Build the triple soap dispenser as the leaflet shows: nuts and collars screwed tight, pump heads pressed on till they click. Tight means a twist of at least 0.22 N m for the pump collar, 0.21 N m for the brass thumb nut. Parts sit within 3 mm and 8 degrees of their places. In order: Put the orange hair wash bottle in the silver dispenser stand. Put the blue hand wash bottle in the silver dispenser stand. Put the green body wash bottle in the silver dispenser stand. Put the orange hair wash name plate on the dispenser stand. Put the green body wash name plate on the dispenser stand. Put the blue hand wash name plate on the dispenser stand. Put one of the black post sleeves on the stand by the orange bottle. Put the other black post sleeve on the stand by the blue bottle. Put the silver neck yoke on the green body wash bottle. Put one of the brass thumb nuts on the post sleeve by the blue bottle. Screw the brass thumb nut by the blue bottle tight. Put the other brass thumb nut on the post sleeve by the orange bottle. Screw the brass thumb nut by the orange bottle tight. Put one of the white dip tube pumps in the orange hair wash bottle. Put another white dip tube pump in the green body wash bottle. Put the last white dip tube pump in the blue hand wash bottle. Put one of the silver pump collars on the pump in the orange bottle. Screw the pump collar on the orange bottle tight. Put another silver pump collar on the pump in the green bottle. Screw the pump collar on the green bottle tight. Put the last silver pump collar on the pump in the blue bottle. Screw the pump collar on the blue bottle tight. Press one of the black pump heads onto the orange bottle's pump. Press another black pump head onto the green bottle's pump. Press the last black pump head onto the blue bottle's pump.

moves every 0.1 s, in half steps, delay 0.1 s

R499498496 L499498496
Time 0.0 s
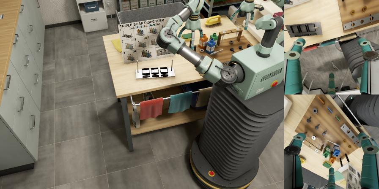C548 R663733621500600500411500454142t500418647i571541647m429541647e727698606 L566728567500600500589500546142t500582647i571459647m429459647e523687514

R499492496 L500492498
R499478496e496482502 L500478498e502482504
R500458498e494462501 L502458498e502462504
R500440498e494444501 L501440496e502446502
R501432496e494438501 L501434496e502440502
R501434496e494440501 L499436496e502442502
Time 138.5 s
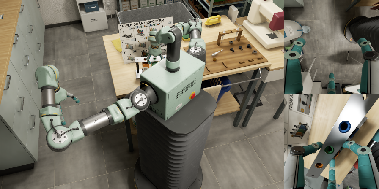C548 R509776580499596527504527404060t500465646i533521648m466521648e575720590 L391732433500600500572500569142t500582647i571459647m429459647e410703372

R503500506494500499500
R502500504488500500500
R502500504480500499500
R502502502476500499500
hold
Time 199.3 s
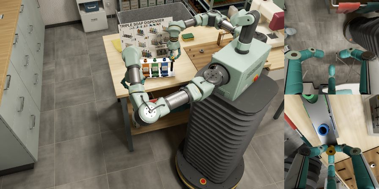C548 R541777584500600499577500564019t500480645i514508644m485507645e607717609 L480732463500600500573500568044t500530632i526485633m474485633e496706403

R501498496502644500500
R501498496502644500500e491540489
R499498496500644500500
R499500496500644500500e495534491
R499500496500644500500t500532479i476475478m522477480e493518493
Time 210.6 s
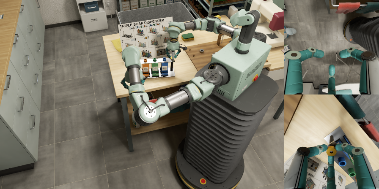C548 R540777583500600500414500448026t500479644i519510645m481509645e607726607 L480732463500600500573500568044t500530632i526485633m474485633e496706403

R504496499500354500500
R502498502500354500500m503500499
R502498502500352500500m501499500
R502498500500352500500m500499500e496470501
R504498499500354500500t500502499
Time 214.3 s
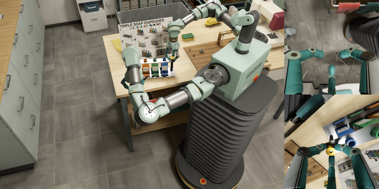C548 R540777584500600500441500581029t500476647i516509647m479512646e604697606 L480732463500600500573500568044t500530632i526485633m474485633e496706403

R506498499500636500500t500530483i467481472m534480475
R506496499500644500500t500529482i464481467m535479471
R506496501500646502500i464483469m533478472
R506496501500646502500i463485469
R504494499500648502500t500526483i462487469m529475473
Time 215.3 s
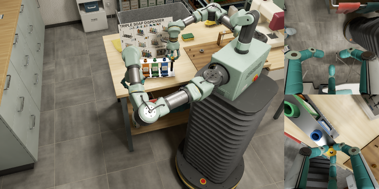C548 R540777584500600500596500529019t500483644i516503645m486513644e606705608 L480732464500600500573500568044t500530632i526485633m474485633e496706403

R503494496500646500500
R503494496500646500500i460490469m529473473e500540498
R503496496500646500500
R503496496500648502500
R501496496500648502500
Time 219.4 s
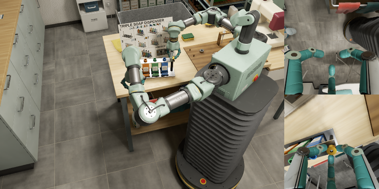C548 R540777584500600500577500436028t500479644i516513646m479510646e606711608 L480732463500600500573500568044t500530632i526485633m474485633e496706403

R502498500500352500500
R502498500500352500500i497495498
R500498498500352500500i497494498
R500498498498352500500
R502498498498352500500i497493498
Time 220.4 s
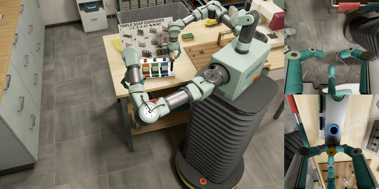C548 R540777584500600500527500596026t500479644i515511646m479510646e605700607 L480732464500600500573500568044t500530632i526485633m474485633e496706403

R503498496498354500500
R505498495498366500500
R506498497500386500500
R506498499500424500500i497496498
R506498499500458500500
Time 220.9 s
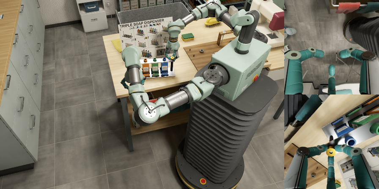C548 R540777584500600500438500579025t500479644i515509645m479510646e604697606 L480732463500600500573500568044t500530632i526485633m474485633e496706403

Rt500500501
hold
Ri497497499
Rt500501500
Rt500500502i503500501m503501501
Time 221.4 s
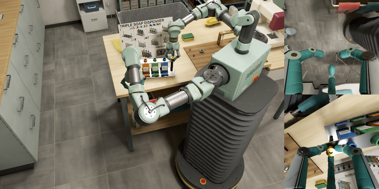C548 R540777584500600500425500566025t500479645i515509645m479510646e604696606 L480732463500600500573500568044t500530632i526485633m474485633e496706403

Rt500501502i504501502m508498501
R508498501500502498500t500502501m504500500
Rt500505500i502501501m500501500
R506500501500506500500t500501500i499500500m503498499
R506500501500530500500t500511495i484491492m517489492
R504500501500558500500t500518490i475486485m526484484
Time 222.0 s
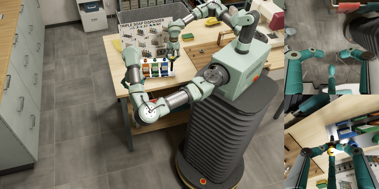C548 R541777584500600500426500567025t500481647i519511647m482511647e604696606 L480732463500600500573500568044t500530632i526485633m474485633e496706403

R504498501500592500500t500516491i478488487m522486486
R504498499500618500500t500518490i475487484m524484484
R504498499500636500500t500521488i472485481m526482481
R506498499500644500500
R506498499500646500500t500523487i470484479m528481479e503528506
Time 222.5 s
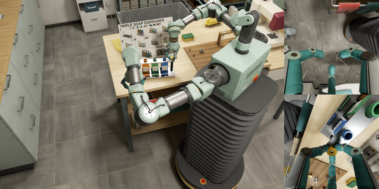C548 R541778584500600500485500599020t500483646i517509646m486511646e605698607 L480732463500600500573500568044t500530632i526485633m474485633e496706403

R506498499502646500500t500526484i467482475m530479475
R506498499502648500500t500528481i464481471m533477471
R506498501502648500500t500530480i462480469m533476469
R506498501500648500500
R506496501500648500500i463481469m533476470
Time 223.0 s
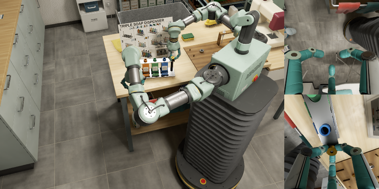C548 R541778584500600500574500567020t500483646i517508646m487510646e606703608 L480732463500600500573500568044t500530632i526485633m474485633e496706403

R506496499500648500500
R508496499500648500500
R506496499502646500500
R506496501500646500500e498536502
R506496499500648500500
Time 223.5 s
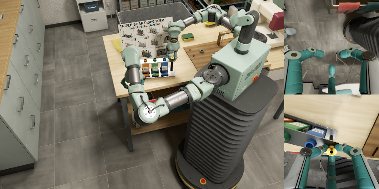C548 R541778584500600500597500475019t500482646i516508645m486510646e606707609 L480732464500600500573500568044t500530632i526485633m474485633e496706403

R508496501500648500500
R508496501500648500500i465480471
R506496499500648498500
R506496499500648498500
R506498499500648498500
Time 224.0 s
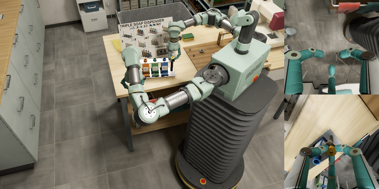C548 R540778584500600500531500405019t500482646i515509645m485509646e607714609 L480732463500600500573500568044t500530632i526485633m474485633e496706403

R506496499500648500500i467479471m535477469
R506496499500648500500
R506496501500646500500
R506498501500646500500
R506498501500648498500e493542489
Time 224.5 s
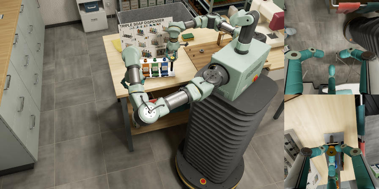C548 R540778584500600500438500422019t500483646i515510645m485510646e607721609 L480732463500600500573500568044t500530632i526485633m474485633e496706403

R506496501500646498500i467477471m534476468
R506496501500632500500
R506496499500612500500
R506496499500576500500
hold
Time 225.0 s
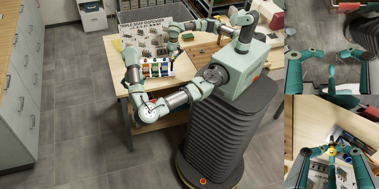C548 R540778584500600500400500499019t500482645i515509645m486510646e607728607 L480732463500600500573500568044t500530632i526485633m474485633e496706403

R506496499500518500500
hold
hold
hold
Rt500524486i473482480m527481479
R506496499500494500500t500509496i490493495m510492495
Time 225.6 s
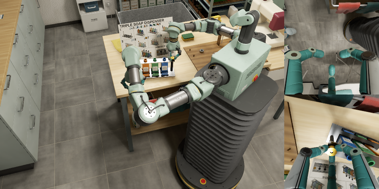C548 R540778584500600500401500512019t500482645i515509645m486510646e607730607 L480732463500600500573500568044t500530632i526485633m474485633e496706403

R506496499500470500500t500499500i501500500m499500500
R504496499500440500500t500498500i501501500m499501500
R504498499500404500500t500497500i502501500m498501500
R504500499500378500500t500496500i503500500m498501500
R504498499500364500500t500494501i504500500m495502500
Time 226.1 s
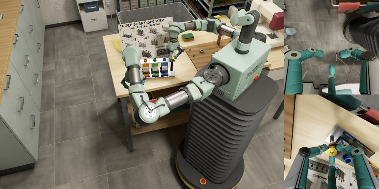C548 R541778584500600500402500479026t500480646i518512646m482511647e607728607 L480732463500600500573500568044t500530632i526485633m474485633e496706403

R504498499500358500500t500496501i504501500m495502500
R504498499500354500500
R502498500500354500500t500499500
R502496500500354500500m499500500e494466501
R502496500500354500500t500499500
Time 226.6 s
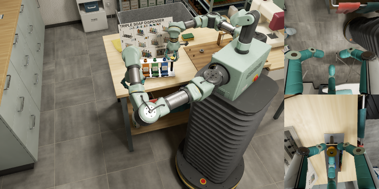C548 R541778584500600500462500408035t500475647i522513646m478513647e607720609 L480732463500600500573500568044t500530632i526485633m474485633e496706403

R504496498500354500500
R504496498500354500500
R504496499500352500500
R502496500500352500500
R502496500500352500500
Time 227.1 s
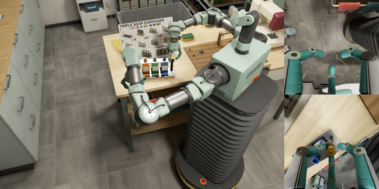C548 R541778584500600500556500417036t500474647i522513646m477513647e607713609 L480732463500600500573500568044t500530632i526485633m474485633e496706403

R502496500500354500500
R502496502500354500500
R504498501500354500500
R504498501500354500500
R504498499500354500500
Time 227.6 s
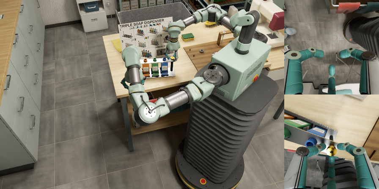C548 R541778584500600500600500502036t500474647i522513646m477513647e606706608 L480732463500600500573500568044t500530632i526485633m474485633e496706403

R504498499500354498500e493484495
R504498501500352500500
R504496501498352500500
R502496500498352500500
R504496499500354500500
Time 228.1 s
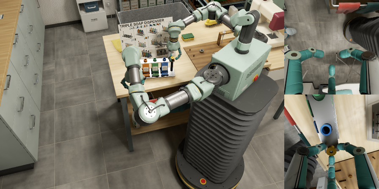C548 R541778584500600500553500585036t500474647i522513646m477513647e606702608 L480732463500600500573500568044t500530632i526485633m474485633e496705403

R502498498500354500500
R504498499500354500500
R502498500500356500500
R502498500500368500500
R502498500500388500500
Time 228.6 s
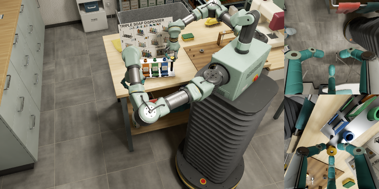C548 R541778584500600500459500591036t500474647i522513646m477513647e605698607 L480732463500600500573500568044t500530632i526485633m474485633e496705403

R502496500500424500500
hold
hold
R504498499500494500500
hold
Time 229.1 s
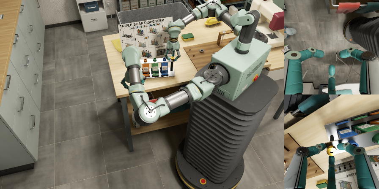C548 R540778584500600500426500567036t500474647i522513646m477513647e604696606 L480732463500600500573500568044t500530632i526485633m474485633e496705403

hold
Rt500504500i497498500m504498500
R504496499t500511500i491495500m510495500
R504496499498502500500t500508497i490494496m510494496
R504496499498506500500t500502500i498499500m502499500
R504498499500528500500t500507497i491495496m508495496
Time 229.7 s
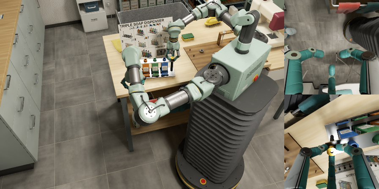C548 R540778584500600500425500567024t500481647i518510647m483510647e604696606 L480732463500600500573500568044t500530632i526485633m474485633e496705403

R504498499500556500500t500519491i477487486m523487486
R504498499500588500500t500530482i464480472m535479472
R504498501500614500500t500529481i464480471m534479471
R502496502500630500500t500523487i471483480m527481480
R502496500500638502500t500522488i473484481m524482482
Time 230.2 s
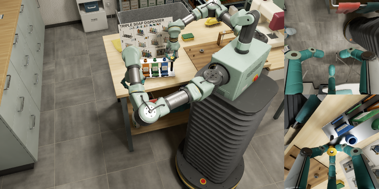C548 R541778584501600499457501590020t500483645i516510646m486511645e604698606 L480732463500600500573500568044t500530632i526485633m474485633e496705403

R502496500502640502500t500524487i471483479m526480480
R502496500500642500500t500527484i468481475m529479476
R504496501500642500500t500530481i465480471m532477472e501528504
R504496501500642500500t500531479i464479469m534477469
R504496499500640500500t500531480m534477470
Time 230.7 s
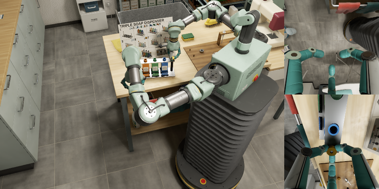C548 R541778584500600499547501588020t500482646i516509646m486510645e605701607 L480732463500600500573500568044t500530632i526485633m474485633e496705403

R504496499500640500500
R506498501500642500500
R506498501500642500500
R506498501500642498500
R506498501500642498500i465479470m533476470
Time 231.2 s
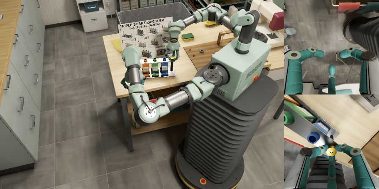C548 R541778584499600499599501513019t500482646i515509645m486510645e606706609 L480732463500600500573500568044t500530632i526485633m474485633e496706403

R506496501500642498500
R506496501500642498500
R506496501500642500500
R504496499500642500500
R506496499500642498500i467477471m534476469e500538498
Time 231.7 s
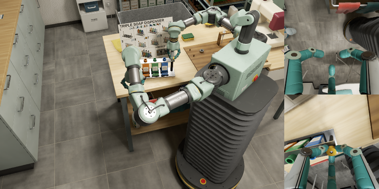C548 R541778584500600499568500426019t500482646i514510645m485509646e607711609 L480732463500600500573500568044t500530632i526485633m474485633e496706403

R506496501500638498500
R506498501500626498500
R506498501500610498500
R506498501500598500500
R506496501500592500500
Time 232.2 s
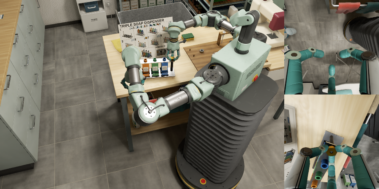C548 R540778584500600500486500401019t500482646i514510645m485509646e607718609 L480732463500600500573500568044t500530632i526485633m474485633e496705403

R506496501500590500500
R506496499500590498500i468476471
R506496499500588498500
R506496499500584500500
R506496499500562500500
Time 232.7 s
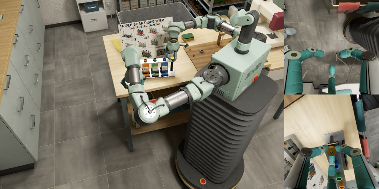C548 R540778584500600500431500427019t500482646i514510645m485509646e607722608 L480732463500600500573500568044t500530632i526485633m474485633e496705403

hold
hold
hold
hold
hold
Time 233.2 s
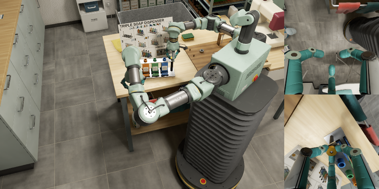C548 R540778584500600500414500449019t500482646i514510645m485509646e607724608 L480732463500600500573500568044t500530632i526485633m474485633e496706403

R508496499500520500500
R508496499500542500500t500531479i468475471
R508496499500558500500
R508496499500564500500
R508496499498566500500
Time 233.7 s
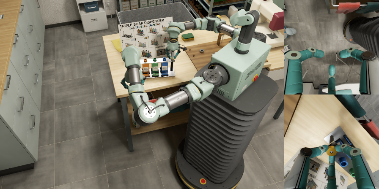C548 R540778584500600500407500464019t500483646i515510645m485509646e607725608 L480732463500600500573500568044t500530632i526485633m474485633e496706403

R508496499498564500500
R508496499500548500500
R508496499500528498500
hold
hold
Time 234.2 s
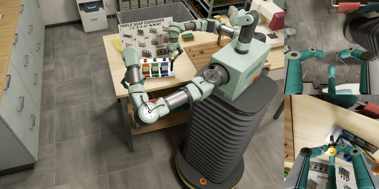C548 R540778584500600500400500501019t500483645i515510646m486510646e607728607 L480732463500600500573500568044t500530632i526485633m474485633e496706403

hold
hold
Rt500517491i482486488m519486488
R506496499500494500500t500499500i499500500m501500500
R506496499500472500500t500498500i501500500m499500500
R504498499500446500500t500497500i502501500m498501500
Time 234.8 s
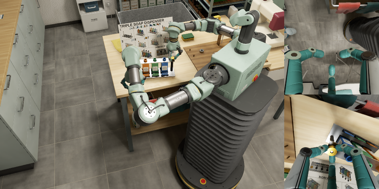C548 R540778584500600500400500502022t500481646i517511646m485511646e607728607 L480732463500600500573500568044t500530632i526485633m474485633e496705403

R504498499500414500500t500497499i502500499m497501499
R502500500500390500500t500495500i504500499m496502499
R502498500500376500500t500496501i504501500m495502500
R502498500500370500500t500497501
R502496500500370500500t500498501m497500501
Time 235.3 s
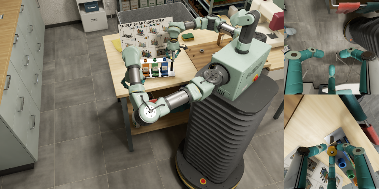C548 R541778584500600500418500443033t500476646i521513646m479513646e607724608 L480732463500600500573500568044t500530632i526485633m474485633e496706403

R504496499500370500500e498472502
R504496499500368500500
R504496498500368500500
R502498498500368500500
R502498498498370500500
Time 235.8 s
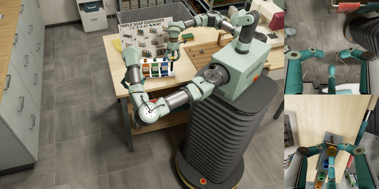C548 R541778584500600500493500400036t500475647i522513646m477513647e607718609 L480732463500600500573500568044t500530632i526485633m474485633e496706403

R502498498498382500500
R504496499500400500500
R506496499500432502500
hold
hold
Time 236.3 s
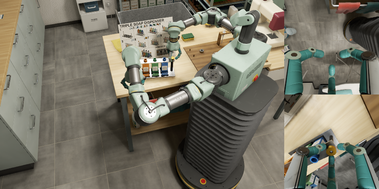C548 R541778584500600500558500418036t500475647i522513646m477513647e606712609 L480732463500600500573500568044t500530632i526485633m474485633e496706403

hold
R502498500500498500500
hold
hold
hold
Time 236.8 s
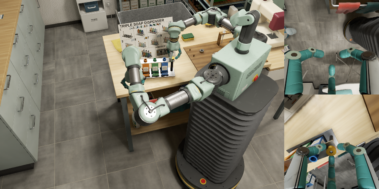C548 R541778584500600500561500421036t500475647i522513646m477513647e607712609 L480732463500600500573500568044t500530632i526485633m474485633e496706403

Rt500504500i497498500m504498500
R504498499500502500500t500510500i491494500m510495500
Rt500508497i490494496m510494496
Rt500502500i498499500m502499500
R504498499500502500500t500505498i496498498m505497497
R502496502500506500500t500518493i481489490m521488489
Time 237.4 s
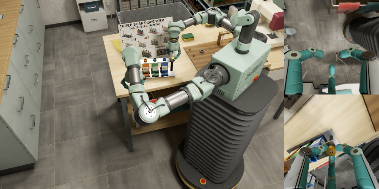C548 R541778584500600500561500420024t500480646i516510646m483510646e607712609 L480732463500600500573500568044t500530632i526485633m474485633e496706403

R504496501500520500500t500529484i468481476m534480475
R504498501500538500500t500533479i464479469m538477468
R504496501500554500500t500532479m536477468
R504496501500564500500m535477469
R504496501500568500500t500527484i471481477m529479476
